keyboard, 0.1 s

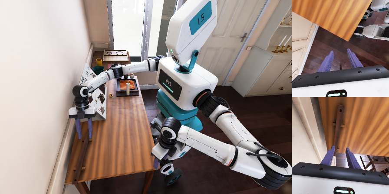R -281 705 466, 7 90 -44, 99 -2 12, 45. L 128 659 315, 0 100 0, 68 0 73, 55. Base. Camera 837, 6 64 77, 100 -9 0

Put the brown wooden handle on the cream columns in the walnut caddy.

R> a3 f5 s10 k1
